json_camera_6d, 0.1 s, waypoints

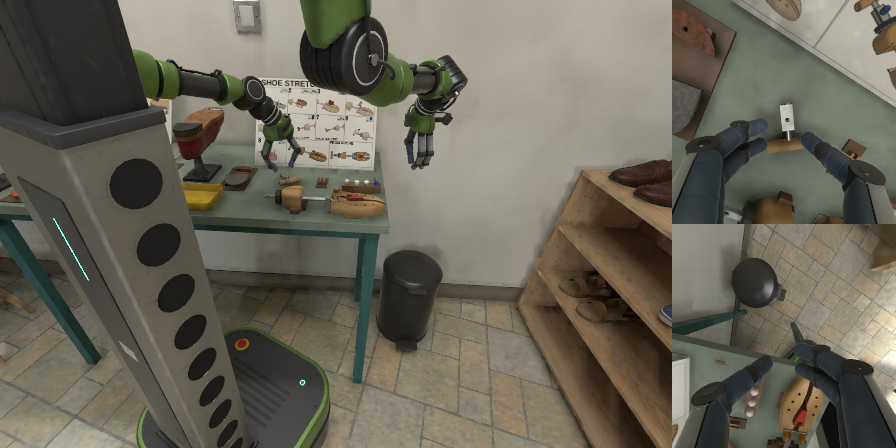R 222 -176 894, -1 83 55, 28 54 -80, 23, tips 0 -21 146, 12 19 146, -12 19 146. L -170 -189 1007, 0 78 63, 94 -22 27, 36, tips 0 27 145, 12 -26 146, -12 -26 146. Base. Camera 1265, 2 -83 -56
{"right": {"position": [0.222, -0.176, 0.894], "rotation": [0.960, -0.145, 0.240, 0.280, 0.536, -0.797], "gripper": 0.023, "thumb": [0.000, -0.021, 0.146], "index": [0.012, 0.019, 0.146], "middle": [-0.012, 0.019, 0.146]}, "left": {"position": [-0.170, -0.189, 1.007], "rotation": [-0.342, -0.589, 0.732, 0.940, -0.216, 0.266], "gripper": 0.036, "thumb": [0.000, 0.027, 0.145], "index": [0.012, -0.026, 0.146], "middle": [-0.012, -0.026, 0.146]}, "base": [0.000, 0.000, 0.000]}

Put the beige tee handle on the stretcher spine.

{"right": {"position": [0.222, -0.176, 0.894], "rotation": [0.958, -0.152, 0.243, 0.286, 0.533, -0.796], "gripper": 0.023, "thumb": [0.000, -0.020, 0.145], "index": [0.012, 0.019, 0.146], "middle": [-0.012, 0.019, 0.146]}, "left": {"position": [-0.169, -0.183, 1.025], "rotation": [-0.481, -0.510, 0.713, 0.876, -0.256, 0.408], "gripper": 0.035, "thumb": [0.000, 0.027, 0.145], "index": [0.012, -0.026, 0.146], "middle": [-0.012, -0.025, 0.146]}, "base": [0.000, 0.000, 0.000]}
